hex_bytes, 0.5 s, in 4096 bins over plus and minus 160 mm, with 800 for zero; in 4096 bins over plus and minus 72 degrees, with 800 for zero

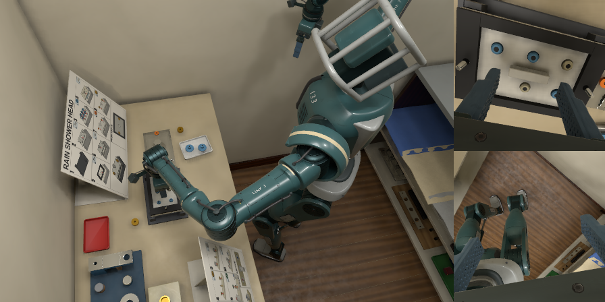R 332 848 987, 0 100 0, 46 0 89, 110. L -163 1107 518, -1 100 1, -24 -1 97, 64. Base. Camera 1195, 5 85 52, 100 -6 0

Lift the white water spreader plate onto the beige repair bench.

8008008008008008000007EE7FB9607FE80080F765800800800
